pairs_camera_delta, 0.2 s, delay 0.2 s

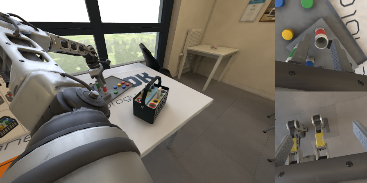R 369 170 11, 0 81 59, 53 50 -69, 110. L -234 -51 620, 17 79 58, 6 58 -81, 38. Base. Head 58 36. Camera 1191, 0 -81 -59

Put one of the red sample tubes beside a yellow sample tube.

R: position x=+0 y=+0 z=+0 | L: position x=+0 y=+4 z=+3 rotation rx=+0.1 ry=+0.0 rz=+0.0 | head pan=-0.1 tilt=+0.0
